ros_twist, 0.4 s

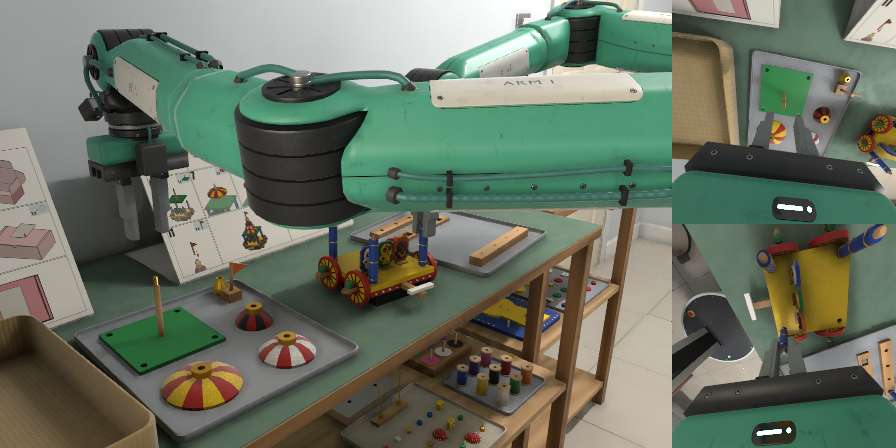R 559 -3 107, 0 1 -100, 95 -31 -1, 13. L 770 358 169, 0 0 -100, -19 -98 0, 30. Base. Camera 130 815 436, 56 -76 -33, -81 -59 0

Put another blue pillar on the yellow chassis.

right_twist: {linear: {x: 0.000, y: 0.002, z: -0.012}, angular: {x: 0.00, y: 0.00, z: 0.00}}
right_gripper: {position: 0.000}
left_twist: {linear: {x: 0.000, y: 0.000, z: 0.000}, angular: {x: 0.00, y: 0.00, z: 0.00}}
left_gripper: {position: 0.030}
cmd_vel: {linear: {x: 0.000, y: 0.000}, angular: {z: 0.000}}
